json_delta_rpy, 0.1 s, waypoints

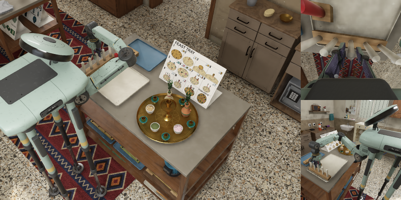R 584 279 920, 0 1 -100, -99 -14 0, 31. Base. Camera -315 -1086 2377, 46 43 -78, 69 -73 1

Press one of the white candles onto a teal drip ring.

{"arm": {"position": {"x": -0.5, "y": -0.4, "z": -7.7}, "rotation": {"roll": 0.1, "pitch": 0.0, "yaw": 0.1}}, "base": {"forward": 0.0, "left": 0.2, "turn_left": 0.0}}
